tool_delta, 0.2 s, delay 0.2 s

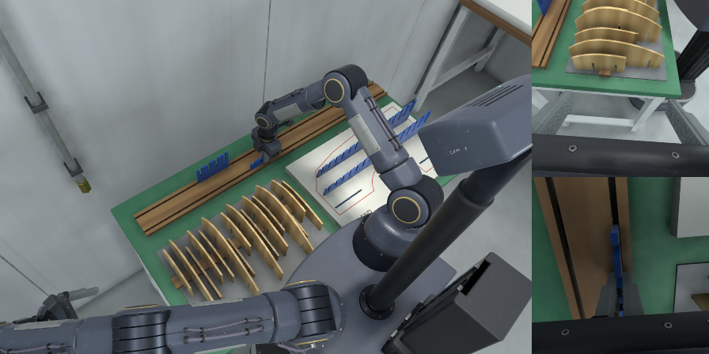R 61 1175 875, 0 100 0, 61 0 -79, 5. L -322 980 269, 61 64 46, 61 0 -79, 110. Base. Camera 1191, 5 83 56, 100 -5 0

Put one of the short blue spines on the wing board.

R501500471500500500495 L500500500 B500500500
